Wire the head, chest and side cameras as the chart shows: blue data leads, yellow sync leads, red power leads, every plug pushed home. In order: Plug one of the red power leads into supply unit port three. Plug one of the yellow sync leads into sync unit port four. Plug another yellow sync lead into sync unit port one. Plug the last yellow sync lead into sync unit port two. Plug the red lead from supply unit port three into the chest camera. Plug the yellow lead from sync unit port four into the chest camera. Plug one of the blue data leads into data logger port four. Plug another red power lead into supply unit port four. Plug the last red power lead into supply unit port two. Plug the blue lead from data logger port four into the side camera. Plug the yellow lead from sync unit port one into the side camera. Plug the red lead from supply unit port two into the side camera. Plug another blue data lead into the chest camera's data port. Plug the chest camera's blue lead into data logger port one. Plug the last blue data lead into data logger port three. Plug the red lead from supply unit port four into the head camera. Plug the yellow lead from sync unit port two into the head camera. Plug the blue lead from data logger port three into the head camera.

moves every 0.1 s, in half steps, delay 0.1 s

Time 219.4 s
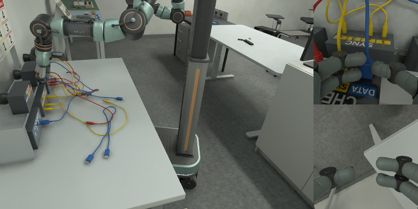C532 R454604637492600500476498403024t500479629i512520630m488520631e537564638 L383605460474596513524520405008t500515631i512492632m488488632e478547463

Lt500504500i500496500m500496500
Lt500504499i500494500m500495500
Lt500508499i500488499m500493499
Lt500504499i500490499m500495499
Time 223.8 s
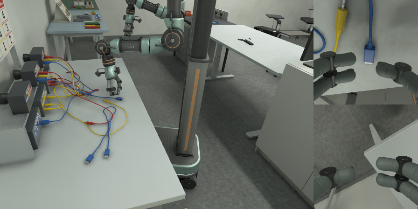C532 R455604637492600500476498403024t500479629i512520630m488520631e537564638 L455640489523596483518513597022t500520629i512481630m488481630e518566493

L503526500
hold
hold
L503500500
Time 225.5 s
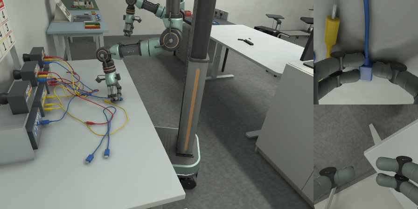C532 R455604637492600500476498403024t500479629i512520630m488520631e537564638 L455645489523596483518513598009t500515629i512491630m488486630e517566493

Lt500487492i500510495m500512495
Lt500485491i500511494m500513494
Lt500483489i500512493m500515493
Lt500481488i500514492m500516492
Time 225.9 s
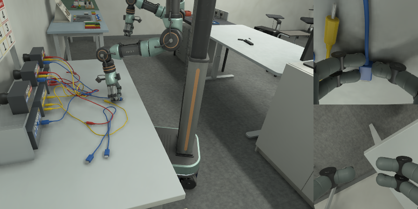C532 R455604637492600500476498403024t500479629i512520630m488520631e537564638 L455645489523596483518513598009t500515630i512492630m488487630e517566493

L500488500t500481487
L499464499
L497440500499504501500t500482488
L497424500499514501500t500485491i500511494m500513494
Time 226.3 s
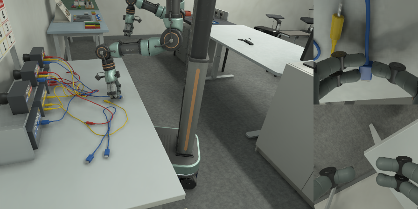C532 R455604637492600500476498403024t500479629i512520630m488520631e537564638 L454636489522596482520514597008t500515630i512492630m488487630e518566492

L494430497500528500500t500484489i500512493m500514493
L492452489501544501500t500482488i500513492m500516492
L490472481500554503500t500480486i500515491m500517491
L489480477500558503500t500483489i500512493m500515493
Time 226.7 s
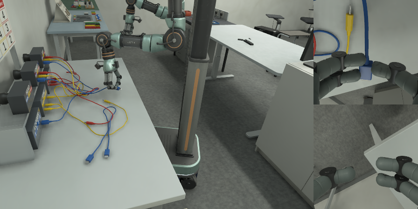C532 R455604637492600500476498403024t500479629i512520630m488520631e537564638 L451627487513596477550514586008t500515630i512492631m488487631e522565491

L488480476501560501500t500485491i500511494m500513494
L489480474503562503500t500485490
L488478476503566503500
L488478476503568503500
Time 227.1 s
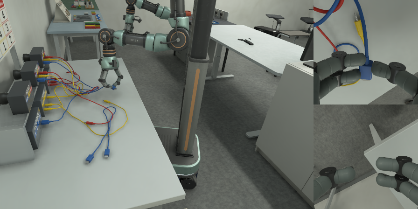C532 R455604637492600500476498403024t500479629i512520630m488520631e537564638 L449624482502597475579513559008t500515631i512492631m488487631e526564485

L489480477503560503500
L492484480501550501500
L493490487501532501500
L497496494501514501500
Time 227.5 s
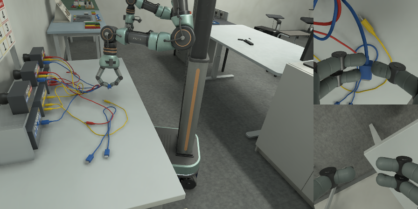C532 R455604637492600500476498403024t500479629i512520630m488520631e537564638 L446621478492597478595514527008t500515631i512492631m488487631e528560476

hold
hold
B500501500
L503498500 B498507498
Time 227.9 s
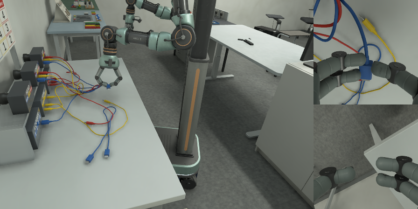C532 R455604637492600500476498403024t500479629i512520630m488520631e537564638 L446621478492597478595514527008t500515631i512492631m488487631e528560475

B494519494
B490533490
B487545486
B484554484
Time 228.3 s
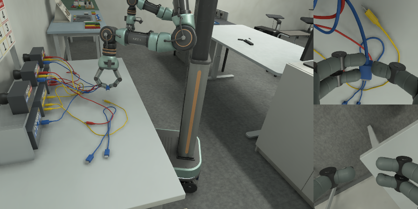C532 R459604628492600500474498403024t500479629i512520630m488520631e541565625 L446620469491597477596514524008t500515631i512492631m488487631e529560463

B483559482
B483560482
B483558482
B485552484
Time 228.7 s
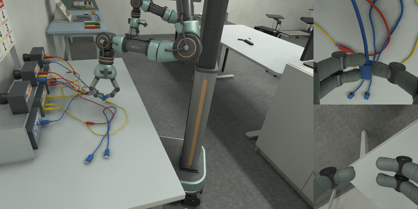C532 R467603604492600501469499405024t500479629i512520630m488520631e549564599 L446621447490597479597514519008t500515631i512492631m488487631e528560438

B487545486
B490535489
B494521493
hold
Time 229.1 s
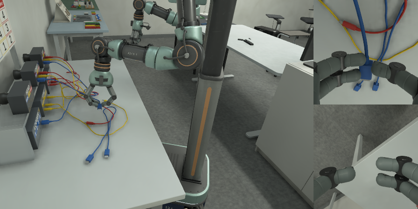C532 R472603591491600502466499406024t500479629i512520630m488520631e553564583 L445621434489597479598514516008t500515631i512492631m488487631e527560423

hold
hold
hold
hold
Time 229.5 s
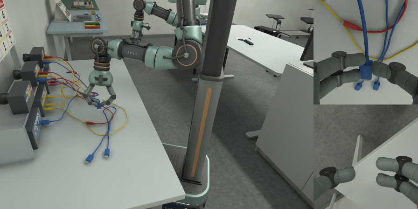C532 R471604593492600501466498406024t500479629i512520630m488520631e553564583 L444620436489597479598514516008t500515631i512492631m488487631e527560423

hold
hold
hold
hold
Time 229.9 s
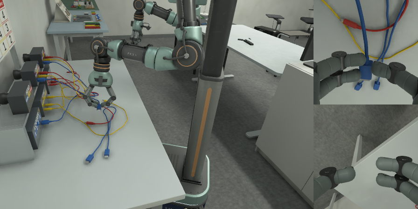C532 R471604591492600501466499406024t500479629i512520630m488520631e553564583 L445621435489597479598514516008t500515631i512492631m488487631e527560423

hold
hold
L489502489499514499500
L476504478499530499500
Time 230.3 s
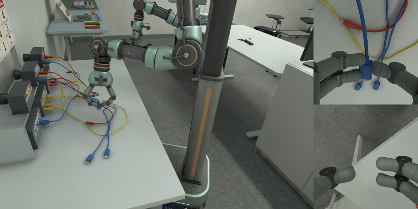C532 R471604592492600501466498406024t500479629i512520630m488520631e553564583 L443621434489597479599514509008t500515631i512492631m488487631e526560422

L469504471497540497500
L469506468497544497500
L469504468496544499500
L471502470497544500500t500484489i500512493m500514493
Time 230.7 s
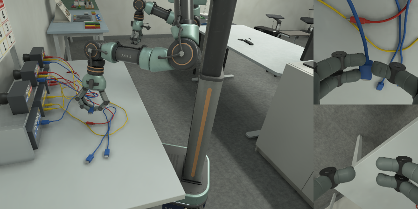C532 R471604592492600501466498406024t500479629i512520630m488520631e553564583 L436622428484597481597512479008t500515631i512492631m488487631e521557415

L471504470497542500500t500484490
L469506468497542500500t500484489
L469508471497540500500t500485490i500511493
L472508477497540500500
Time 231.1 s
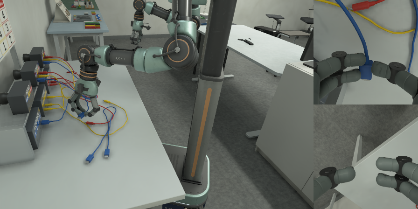C532 R471604592492600501466498406024t500479629i512520630m488520631e553564583 L430624422480597484588510454008t500515631i512492631m488487631e517554409

L473508478499540501500
L475508480499538501500
L478508480499534501500
L479510481500532500500
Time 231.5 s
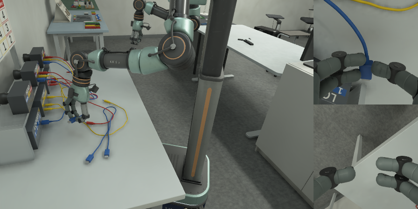C532 R471604592492600501466498406024t500479629i512520630m488520631e553564583 L424626418476596489572510431008t500515631i512492631m488487631e514552406

L479510481500532500500
L478510483500532500500
L479510484500530500500
L480512486500528500500
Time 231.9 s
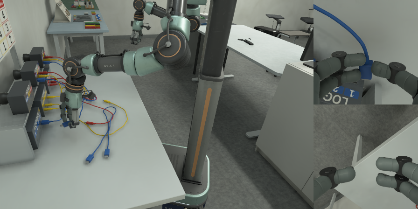C532 R471604592492600501466498406024t500479629i512520630m488520631e553564583 L419629414474597495553510416008t500515631i512492631m488487631e510551404

L480512486500528503500
L482512487500528503500
L482510487500526500500
L476510487500524500500
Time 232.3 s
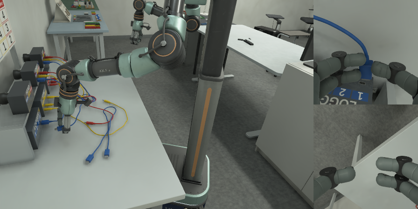C532 R471604592492600501466498406024t500479629i512520630m488520631e553564583 L414632411473596500535510407008t500515631i512492631m488487631e506551405

L473514487500520500500
L469518485500516500500
L466520485
L469522488500504500500
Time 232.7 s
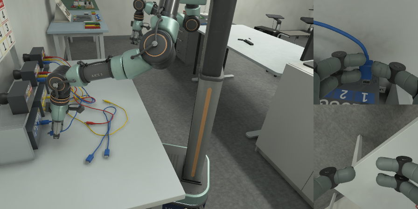C532 R471604592492600501466498406024t500479629i512520630m488520631e553564583 L408636409474596503527510404008t500515631i512492631m488487631e498552408

L475520491
L479514493
L487506496
hold
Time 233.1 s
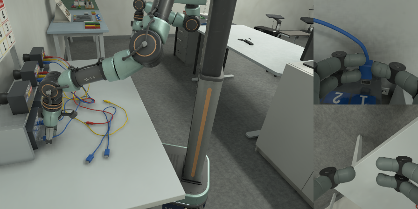C532 R471604592492600501466498406024t500479629i512520630m488520631e553564583 L403639407474596503526510404008t500515631i512492631m488487631e492553412

L503498500
hold
hold
L497502500500500503500
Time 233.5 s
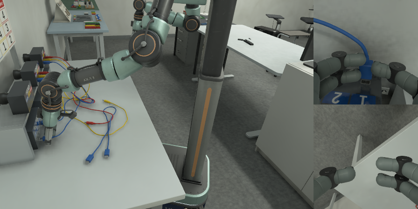C532 R471604592492600501466498406024t500479629i512520630m488520631e553564583 L403640407474596503526510404008t500515631i512492631m488487631e492553412

L492506497500500506500
L489504497
L489500497
L490498498
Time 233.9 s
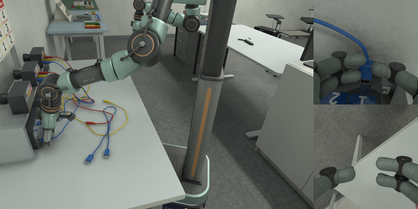C532 R471604592492600501466498406024t500479629i512520630m488520631e553564583 L401641407472596503526511404008t500515631i512492631m488487631e490553414

L489496497t500484489i500512492
L485496496t500482488i500513492m500515492
L480496494t500480486i500515490m500517490
L476494493t500480485m500518490
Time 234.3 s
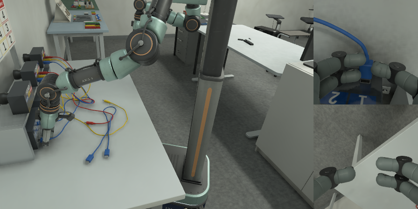C532 R472604592491600501466498406024t500479629i512520630m488520631e553564583 L401641406472596503526511404008t500515631i512492631m488487631e489553414

L472494491
L472494491
hold
L472494491
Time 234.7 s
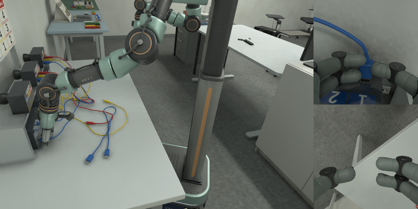C532 R472604592491600501466498406024t500479629i512520630m488520631e553564583 L401641406473596503526511404008t500515630i512492631m488487631e488553415

hold
L475494491
L485496496
L497500497499500504500
L501500499
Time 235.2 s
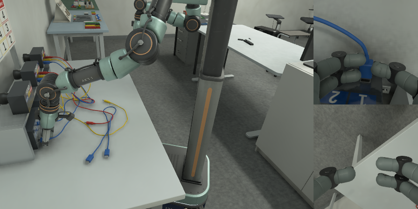C532 R472604592491600501466498406024t500479629i512520630m488520631e553564583 L401641406471596503526511404008t500515631i512492631m488487631e490553414

L504498501499500501500
L500496500499500501500
L494496500
L489496497t500481487i500514491m500516491
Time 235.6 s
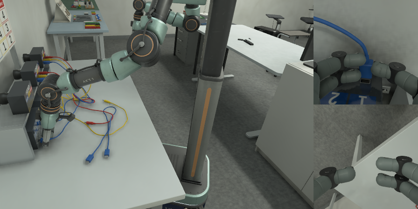C532 R471604592492600501466498406024t500479629i512520630m488520631e553564583 L401641406471596502526510404008t500515631i512492631m488487631e491553414

L485496496t500480485i500516490m500518490
L480496494
L475494491
L469492491
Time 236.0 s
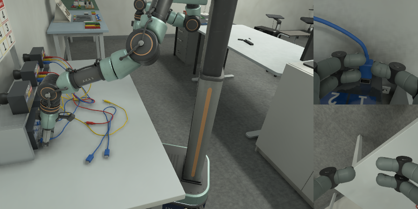C532 R472604592491600501466498406024t500479629i512520630m488520631e553564583 L401641406472596503526510404008t500515631i512492631m488487631e489553415

L466490491
L465490490
hold
hold
L478494491
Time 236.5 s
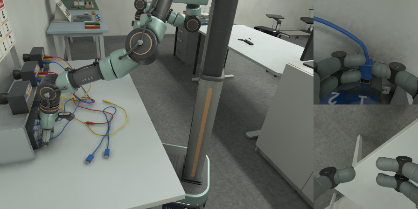C532 R472604592491600501466498406024t500479629i512520630m488520631e553564583 L401641406472596503526510404008t500515631i512492631m488487631e488553415

L489496494
L500498497499500504500
L508498500
L507498502500500503500
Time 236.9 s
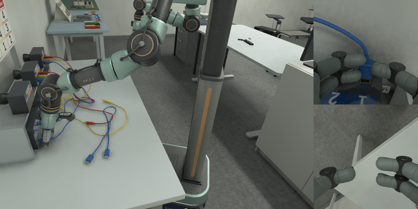C532 R471604592492600501466498406024t500479629i512520630m488520631e553564583 L401641406470595502525510404008t500515631i512492631m488487631e491553413

L503496500500500503500t500481487i500515491m500517491
L499494499t500484490i500512493m500514493
L494494497
L489496497t500483489m500515492
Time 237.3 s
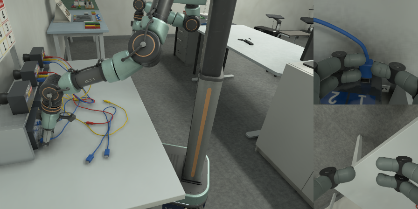C532 R471604592492600501466498406024t500479629i512520630m488520631e553564583 L401641406469595502525510404008t500515631i512492631m488487632e491553413

L486496497t500482487i500514491m500516490
L480494494t500480486i500515490m500517490
L478494491t500479485i500516489m500518489
L473492493
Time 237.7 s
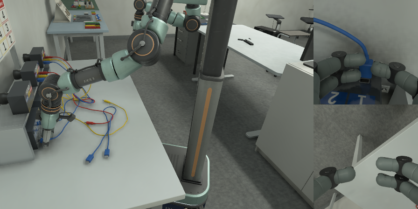C532 R472604592491600501466498406024t500479629i512520630m488520631e553564583 L401641406470595502525510404008t500515631i512492631m488487632e490553414

L469492491
hold
L469492491
hold
hold
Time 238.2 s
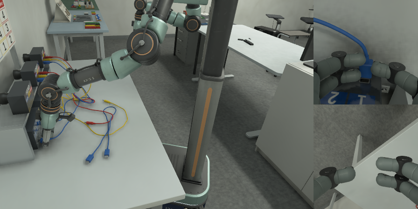C532 R472604592491600501466498406024t500479629i512520630m488520631e553564583 L401641406471596502525510404008t500515631i512492631m488487632e489553415

L480494494
L494496497
L501496499499500504500
L507494502
L503492500500500503500
